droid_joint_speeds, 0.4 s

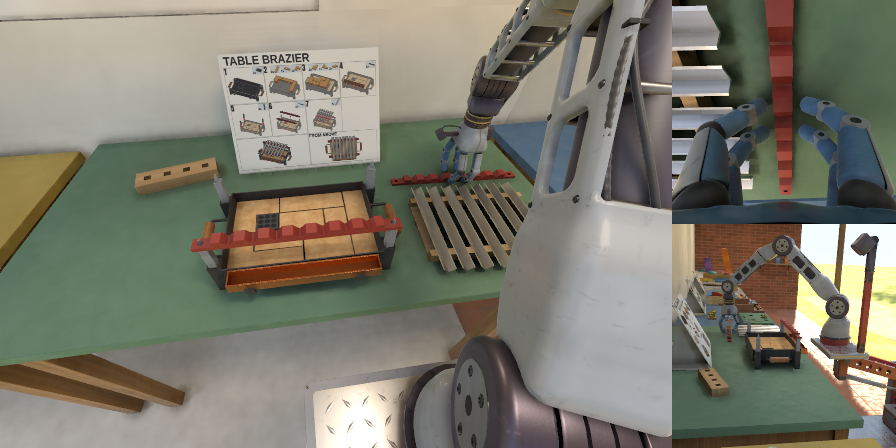R joints 23 41 94 0 46 -20, 857 -233 24, 0 0 -100, 100 -4 0, 36, tips 18 -26 147, 18 26 147, -18 26 147, -18 -26 147. Torso joints 355. Base. Camera 308 179 503, 65 -9 -76, -14 -99 0

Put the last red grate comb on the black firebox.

[0.01, 0.04, 0.00, 0.03, -0.03, -0.03, 0.71, 0.000, 0.000, 0.000, 0.000, 0.000, 0.000, 0.000, 0.000, 0.000, 0.000, 0.000, 0.000, 0.000, 0.000, 0.000, 0.000]
